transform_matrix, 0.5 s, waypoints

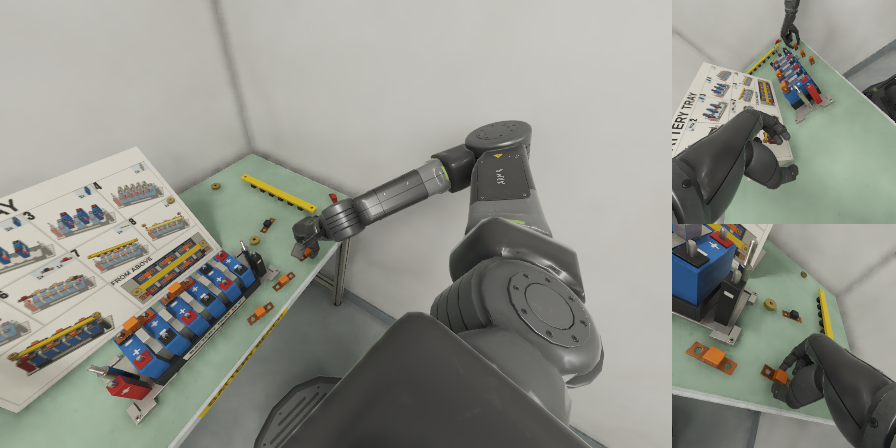R 394 -255 16, 0 0 -100, 100 6 0, 11, tips 15 28 124, 15 63 126, 7 44 74, -10 40 66, -21 39 60. L 380 342 153, 0 0 -100, -34 94 0, 40, tips 15 -19 124, 24 -74 125, 6 -74 125, -10 -40 66, -21 -39 59. Base. Head -42 45. Camera 83 -54 533, 48 -47 -74, -67 -74 4
right matrix: -0.062 0.998 0.004 0.394 0.998 0.062 0.005 -0.255 0.005 0.004 -1.000 0.016; gripper: 0.011; thumb: 0.015 0.028 0.124; index: 0.015 0.063 0.126; middle: 0.007 0.044 0.074; ring: -0.010 0.040 0.066; little: -0.021 0.039 0.060
left matrix: -0.941 -0.339 -0.004 0.380 -0.339 0.941 -0.002 0.342 0.004 0.000 -1.000 0.153; gripper: 0.040; thumb: 0.015 -0.019 0.124; index: 0.024 -0.074 0.125; middle: 0.006 -0.074 0.125; ring: -0.010 -0.040 0.066; little: -0.021 -0.039 0.059
base: 0.000 0.000 0.000
head: -0.732 0.787

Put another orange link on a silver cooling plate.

right matrix: -0.062 0.998 0.004 0.394 0.998 0.062 0.005 -0.255 0.005 0.005 -1.000 0.016; gripper: 0.000; thumb: 0.015 0.038 0.122; index: 0.017 0.049 0.122; middle: 0.007 0.044 0.072; ring: -0.010 0.040 0.064; little: -0.021 0.040 0.058
left matrix: -0.941 -0.339 -0.004 0.380 -0.339 0.941 -0.002 0.342 0.005 -0.001 -1.000 0.153; middle: 0.006 -0.075 0.125
head: -0.729 0.787
